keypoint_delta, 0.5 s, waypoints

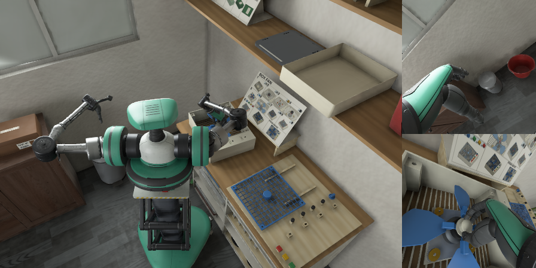R 114 1393 1355, -1 100 1, 100 1 -9, 25, tips 13 26 124, 24 66 125, 6 67 125, -9 40 61, -20 39 56. L -612 1176 1212, 0 100 0, 42 0 -91, 96, tips 15 12 123, 21 -106 124, 4 -106 125, -13 -107 122, -28 -104 102. Base. Camera 2271, 0 74 67, 100 1 0

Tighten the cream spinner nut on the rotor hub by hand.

R501489501499501513500501482t500498500i500501500m500502501r500500501l500500501 L500500500500500501501499501 B500500500
